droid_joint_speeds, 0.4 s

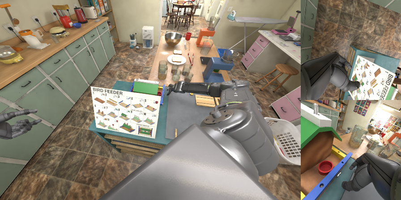R joints 29 70 -62 78 34 -23 87, 508 -500 47, 21 23 -95, 78 -63 2, 24, tips 13 13 104, 12 63 105, 5 36 63, -8 33 55, -18 32 50. L joints 117 66 -118 108 117 -59 135, 505 201 355, 22 -89 -40, 2 -41 91, 25, tips 13 -13 105, 13 -66 106, 6 -37 62, -8 -34 56, -18 -33 50. Torso joints 882. Base. Head -35 52. Camera 115 -44 685, 50 -35 -79, -57 -82 0

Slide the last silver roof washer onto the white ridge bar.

[-0.25, -0.12, 0.27, -0.11, -0.23, 0.15, 0.47, 0.75, 0.000, 0.003, 0.000, 0.000, -0.002, 0.000, 0.000, 0.001, -0.001, 0.000, -0.002, 0.001, -0.001, 0.000, 0.002, 0.00, 0.00, 0.00, 0.00, 0.00, 0.00, 0.00, 0.68, 0.000, 0.000, 0.000, 0.000, 0.000, 0.000, 0.000, 0.000, 0.000, 0.000, 0.000, 0.000, 0.000, 0.000, 0.000, 0.000, 0.000, 0.000, 0.000, 0.00, 0.00]
